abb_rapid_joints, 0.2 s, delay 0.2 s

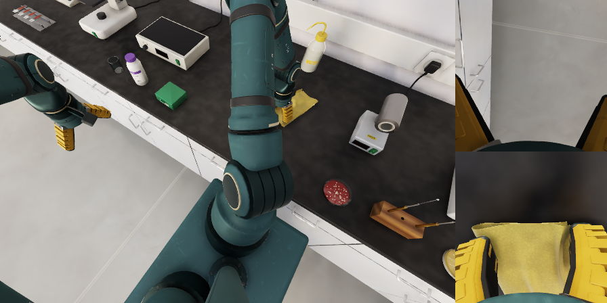R joints 34 37 -52 116 36 28 6, 143 -581 21, -15 6 -99, 92 -35 -16, 61. L joints -38 47 -9 90 -13 55 39, 530 -85 203, 0 0 -100, 0 100 0, 87. Torso joints 117. Camera 44 -52 673, 24 -37 -90, -83 -55 0
T_ROB_R: MoveAbsJ [34.3,36.8,-51.7,116.3,35.6,28.1,6.4], vmax, fine, tool0;
T_ROB_R: g_MoveTo 61.1;
T_ROB_L: MoveAbsJ [-37.7,46.7,-9.5,89.7,-12.6,55.0,38.8], vmax, fine, tool0;
T_ROB_L: g_MoveTo 87.0;
Set_torso [116.9];

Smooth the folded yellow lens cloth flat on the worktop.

T_ROB_R: MoveAbsJ [25.0,30.9,-61.9,117.9,30.0,33.8,9.8], vmax, fine, tool0;
T_ROB_R: g_MoveTo 60.0;
T_ROB_L: MoveAbsJ [-37.7,46.6,-9.5,89.7,-12.6,55.1,38.7], vmax, fine, tool0;
